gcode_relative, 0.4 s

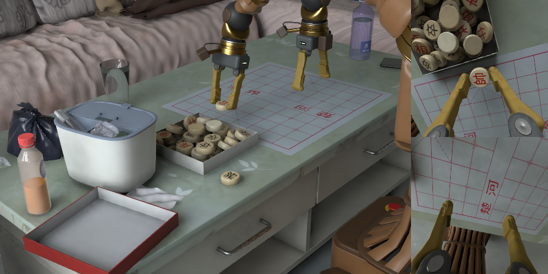R 430 8 100, 0 0 -100, 0 -100 0, 100. L 563 190 64, 0 25 -97, 100 -1 0, 39. Camera -358 1169 631, 64 -63 -44, -71 -70 -3

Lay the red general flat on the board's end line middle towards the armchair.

T2 G91 G1 X-4.5 Y2.2 Z-17.2 A0.0 B0.0 C0.0 S24.8
